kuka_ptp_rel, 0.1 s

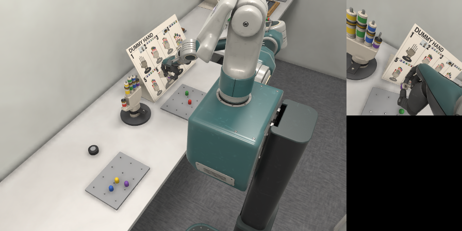R joints 5 84 -26 105 48 -43 52, 480 -441 928, 0 0 -100, 96 -27 0, 5, tips 18 32 106, 18 60 108, 6 45 63, -10 42 56, -22 42 51. Torso joints 776. Base. Camera -84 516 1809, 35 -61 -71, -87 -50 0

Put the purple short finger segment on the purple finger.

PTP_REL {A1 2.46, A2 -1.66, A3 0.33, A4 1.12, A5 0.68, A6 -2.93, A7 -2.55}
GRIP(0.0)
